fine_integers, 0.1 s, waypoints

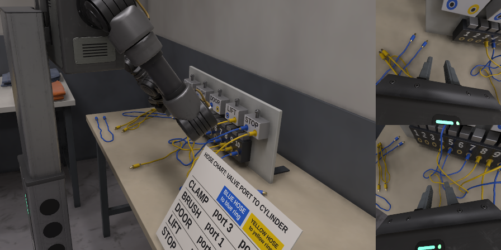R 399 21 196, 56 32 -76, 50 -87 0, 30. L 511 378 166, 60 -21 -78, -26 -96 6, 30. Base. Camera -240 -1161 687, 48 80 -37, 86 -51 3
39934,2056,19569,-26973,-7186,-9862,2959,51123,37844,16641,28135,-3387,9850,2957,0,0,0

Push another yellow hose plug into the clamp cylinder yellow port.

39952,2066,19552,-27036,-7151,-9883,2959,54693,42148,13339,29107,830,9872,2957,1,0,-10
